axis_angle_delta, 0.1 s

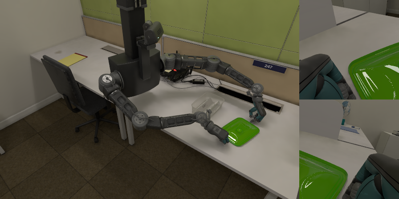R 651 210 11, 19 39 -90, 96 10 25, 0, tips 21 44 80, 17 47 124, 6 44 74, -10 41 66. L 648 486 12, -12 -39 -92, -99 9 9, 0, tips 21 -44 80, 17 -47 124, 6 -43 75, -10 -40 66. Base. Camera 1059 -586 955, -67 43 -61, 56 83 -4

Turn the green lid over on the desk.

right position: -0.1 0.1 -0.3; rotation: -0.12 0.93 0.34 0.1; index: 0.0 0.1 0.1; middle: 0.0 0.0 0.0; ring: 0.0 0.0 0.0
left position: -0.1 -0.1 -0.4; rotation: 0.49 0.73 -0.48 0.2; thumb: 0.0 0.0 0.0; index: -0.1 -0.1 0.1; middle: 0.0 0.0 0.0; ring: 0.0 0.0 0.0
base: 0.0 0.0 0.0
